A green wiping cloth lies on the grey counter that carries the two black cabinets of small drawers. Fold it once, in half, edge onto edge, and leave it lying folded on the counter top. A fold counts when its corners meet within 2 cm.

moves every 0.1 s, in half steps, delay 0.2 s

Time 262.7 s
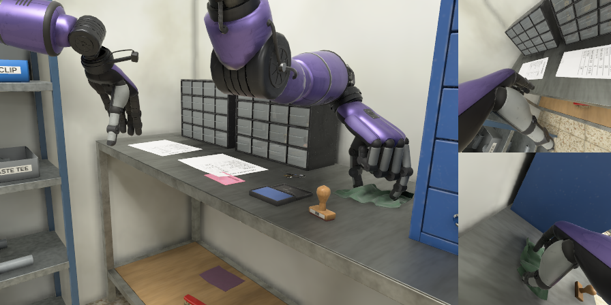C513 R605580486500600500561500421053t526527717i526637719m511576627r483571609l462570598e511499412 L414555542500600500488500401168t526519716i537318718m507317719r478316713l451319680e292456479

Rt500494500i500507500r500500504l501500503
R496504499t500487500i500515500r500500503l501500503
R496504499t500484500i500518500l501499502
R494504501t500484499i500517499l501499502 L501498496
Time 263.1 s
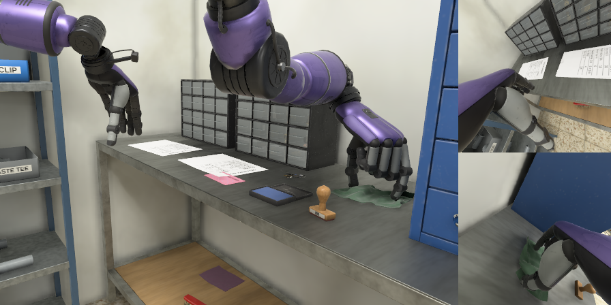C513 R604580487500600500561500421067t526517717i526645719m511576630r483571614l462570601e510499413 L414555542500600500488500401168t526519716i537318718m507317719r478316713l451319680e292456479

Ri500510499
R496502499t500505500i500498500
R498502498502502500500t501516501i501486501m500500496r500500496l500500497
Rt501524501i501477501m500499494r500500495l501501495
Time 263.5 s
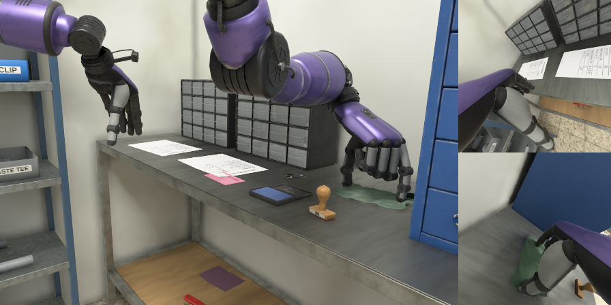C513 R604581488500600500561500421093t526501717i526663719m511576630r483571616l463569604e510499414 L414555542500600500488500401168t526519716i537318718m507317719r478316713l451319680e292456479

Rt501523500i501477501m500499494r500500495
Rm500500494r500500495l501501496
Rt500512499i500486499m500500494r500501495l501501496
Rt500511499i501486498m500500495r500501495l501501496
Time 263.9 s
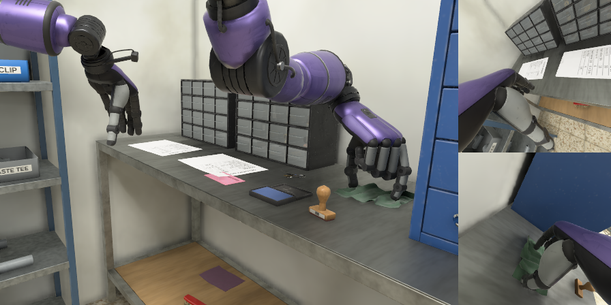C513 R604580488501600500560500420056t527527717i527642720m511575623r483571610l463570599e510499414 L414555542500600500488500401168t526519716i537318718m507317719r478316713l451319680e292456479

Rt500508500i500490499m500500495r500501495l500501496
Rt500507500i500493500m500500495r500501495l500501496
R499496496500500500500t500505500i500495500m500500496
R497492495t500495501i500503501m500500502r499500501l501499501
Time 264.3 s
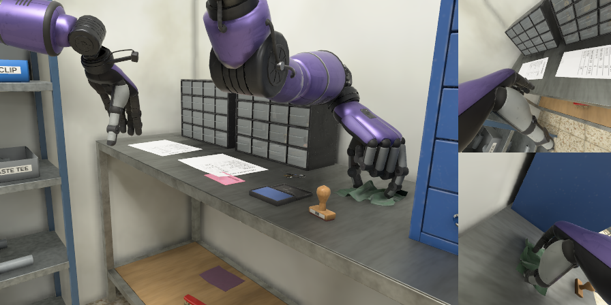C513 R604580488500600501560500420038t527538717i527629718m511576616r483571604l463571593e510499414 L414555542500600500488500401168t526519716i537318718m507317719r478316713l451319680e292456479

R498486498502500502500t499478501i499520501m500500510r500497505l500500505
R498478498t499468501i499530501m500500511r500499511l500498506
R500470498t500475500i500523500m500501511l501496506
R500466498m500501507r499501506l501497506
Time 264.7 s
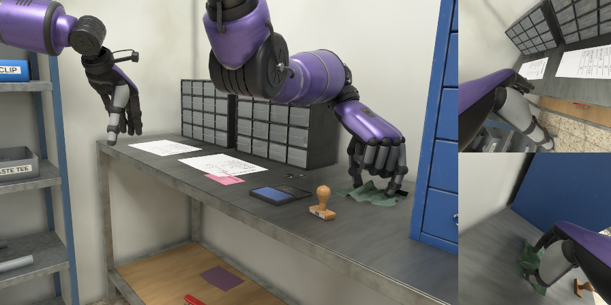C513 R603579488500600501560501420047t526532718i527634720m511575618r483571604l463571594e510499413 L415555542500600500488500401168t526519716i537318718m507317719r478316713l451319680e292456480

R498464498r500500504
R498468498
R498474498r500500501l500501502
R500486498498500500500
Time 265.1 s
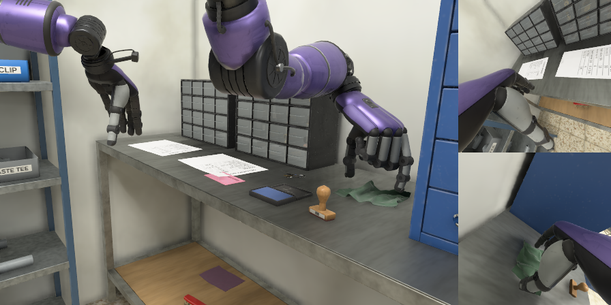C513 R603571488500600502560501420083t526507718i527657720m511576630r483570615l463567602e510499413 L414555542500600500488500401168t526519716i537318718m507317719r478316713l451319680e292456479

R500494498
hold
hold
R503502492t500502500i500498500
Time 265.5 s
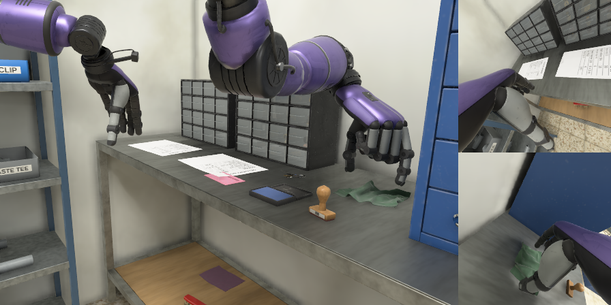C513 R603569488500600501560501420084t526507718i527657720m511576630r483570616l462568604e510499414 L415555542500600500488500401168t526519716i537318718m507317719r478316713l451319680e292456479

R506506489t500504500i500497500m500500499r500500499
R506510489t500503500i500498500m499500500r500501500
R503512490500498500500t500503500i500497500l501500500
R501512494t500510500i500490500m500500496r500501496l501501497
